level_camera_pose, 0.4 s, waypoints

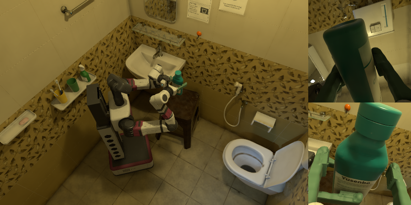R 92 1083 962, 53 21 82, 84 1 -55, 100. L 98 1140 961, 82 1 -57, 57 -1 82, 41. Camera 2260, -5 81 59, 100 6 0
R523771490553521582584501445100 L524785490582501443557499582041

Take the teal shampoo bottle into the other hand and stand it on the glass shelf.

R517768482 L524784492583501444556499583029
